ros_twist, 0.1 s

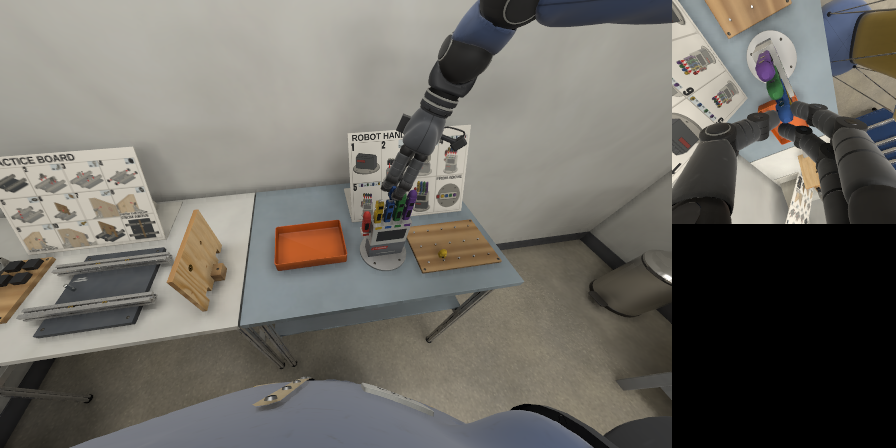R 564 -92 269, -8 26 -96, -97 22 14, 4, tips 0 -16 175, 15 17 178, -15 3 175. Base. Camera 133 2 614, 66 6 -75, 9 -100 0

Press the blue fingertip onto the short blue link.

twist: {linear: {x: -0.002, y: 0.000, z: -0.011}, angular: {x: 0.00, y: 0.00, z: 0.00}}
gripper: {position: 0.000}
thumb: {thumb_x: 0.000, thumb_y: 0.000, thumb_z: 0.000}
index: {index_x: 0.000, index_y: 0.000, index_z: 0.000}
middle: {middle_x: 0.000, middle_y: 0.000, middle_z: 0.000}
cmd_vel: {linear: {x: 0.000, y: 0.000}, angular: {z: 0.00}}
